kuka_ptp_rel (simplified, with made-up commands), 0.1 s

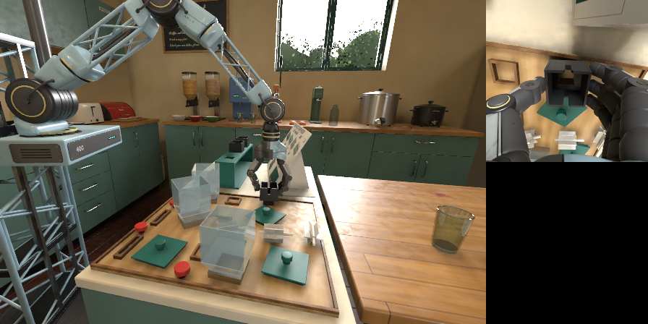R joints -3 49 -7 90 8 41 2, 803 -29 78, 1 0 -100, 99 -17 1, 63, tips 0 -44 176, 30 42 178, 0 42 178, -30 42 178. Torso joints 495. Base. Camera 651 -780 394, 7 96 -28, 100 -7 1

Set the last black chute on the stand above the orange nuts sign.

GRIP(45.0)
SET_thumb({thumb_x 0.0, thumb_y 5.8, thumb_z -2.5})
SET_index({index_x 0.0, index_y -4.9, index_z -1.0})
SET_middle({middle_x 0.0, middle_y -4.6, middle_z -1.0})
SET_ring({ring_x 0.0, ring_y -5.0, ring_z -1.1})
